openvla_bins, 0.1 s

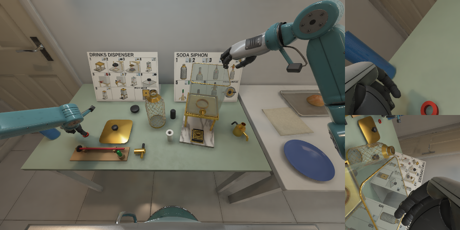R 225 -185 480, 10 10 99, -98 -14 11, 24, tips 15 27 124, 21 67 126, 4 66 125. L -478 94 655, 0 65 76, 96 20 -17, 24, tips 16 -19 106, 16 -74 107, 6 -44 75. Base. Head 0 50. Camera 1369, 0 -64 -77

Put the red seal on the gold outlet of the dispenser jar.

128 128 128 128 128 128 65 128 128 128 128 128 128 128 128 128 130 129 137 128 128 128 65 128 128 128 128 128 128 128 128 128 128 128 128 128 128
